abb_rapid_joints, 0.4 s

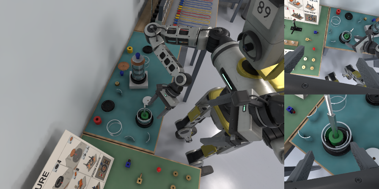R joints 83 35 -104 140 -148 85 95, 366 -61 97, 62 18 -76, 28 -96 0, 77. L joints 147 65 -85 128 -56 88 -139, 291 170 426, 50 -32 -80, -54 -84 0, 110. Torso joints 441. Base. Camera 511 325 867, -11 -53 -84, -98 21 -1
T_ROB_R: MoveAbsJ [82.5,34.9,-104.0,139.9,-148.4,85.3,94.7], vmax, fine, tool0;
T_ROB_R: g_MoveTo 76.5;
T_ROB_L: MoveAbsJ [147.3,64.9,-84.7,127.8,-56.1,87.8,-139.4], vmax, fine, tool0;
T_ROB_L: g_MoveTo 110.0;
Set_torso [441.0];
Set_base [0.0,0.0,0.0];

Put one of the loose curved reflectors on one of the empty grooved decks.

T_ROB_R: MoveAbsJ [89.7,27.3,-97.7,125.6,-115.4,73.2,63.8], vmax, fine, tool0;
T_ROB_R: g_MoveTo 30.3;
Set_base [-0.1,0.0,0.0];
